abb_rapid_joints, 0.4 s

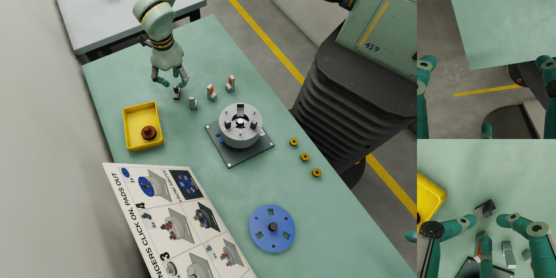R joints 110 67 -111 95 -116 105 15, 466 -448 81, 0 1 -100, -92 38 1, 34, tips 0 -25 146, 21 13 147, -22 13 147. L joints 121 50 -105 95 -111 120 -86, 486 302 218, 0 0 -100, 0 -100 0, 142, tips 0 82 147, 71 -41 147, -71 -41 147. Torso joints 280. Base. Camera 731 3 689, -28 -34 -90, -68 73 -6
T_ROB_R: MoveAbsJ [110.0,67.4,-111.1,95.1,-115.5,105.0,15.3], vmax, fine, tool0;
T_ROB_R: g_MoveTo 34.0;
T_ROB_R: Set_thumb [0.0,-24.7,146.4];
T_ROB_R: Set_index [21.3,12.6,146.8];
T_ROB_R: Set_middle [-22.1,12.6,147.1];
T_ROB_L: MoveAbsJ [120.8,49.5,-104.8,95.4,-110.6,119.9,-86.3], vmax, fine, tool0;
T_ROB_L: g_MoveTo 142.1;
T_ROB_L: Set_thumb [0.0,82.0,146.6];
T_ROB_L: Set_index [71.1,-41.0,146.5];
T_ROB_L: Set_middle [-71.1,-41.0,146.5];
Set_torso [280.0];
Set_base [0.0,0.0,0.0];

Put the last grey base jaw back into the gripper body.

T_ROB_R: MoveAbsJ [109.0,68.0,-111.2,94.8,-115.8,103.7,15.2], vmax, fine, tool0;
T_ROB_R: g_MoveTo 34.7;
T_ROB_R: Set_thumb [0.0,-24.3,146.3];
T_ROB_R: Set_index [21.4,12.6,146.4];
T_ROB_R: Set_middle [-22.1,12.4,147.1];
Set_base [0.1,0.0,0.0];
